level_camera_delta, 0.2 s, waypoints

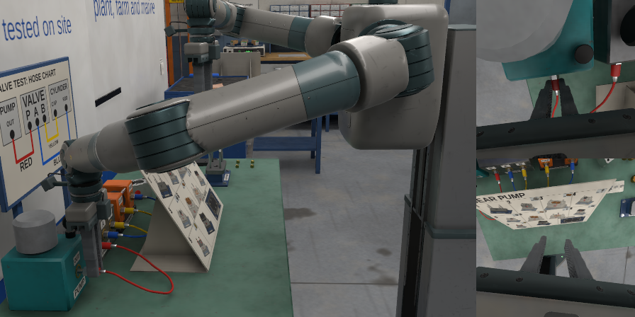R -95 243 1318, 0 100 0, 31 0 95, 40. L -323 538 974, 0 100 0, 5 0 100, 15. Base. Camera 607, 0 29 96, 100 2 0

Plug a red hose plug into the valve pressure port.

R500500500 L495500499500500500485 B500500500
